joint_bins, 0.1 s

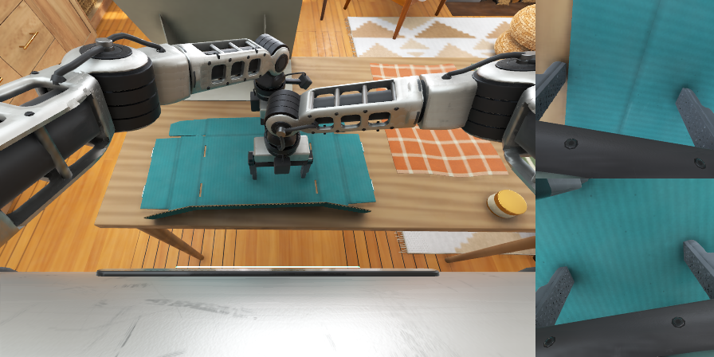R joints 68 18 -102 93 -112 73 -101, 375 -28 15, 0 0 -100, 4 -100 0, 110. L joints 70 -4 -99 40 85 -72 -41, 514 -5 17, -5 0 -100, -100 -4 5, 110. Torso joints 450. Base. Head 0 63. Camera 100 -1 523, 46 0 -89, 0 -100 0

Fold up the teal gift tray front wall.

128 128 128 128 128 128 128 255 128 128 128 128 128 128 128 255 128 128 128 128 128 128
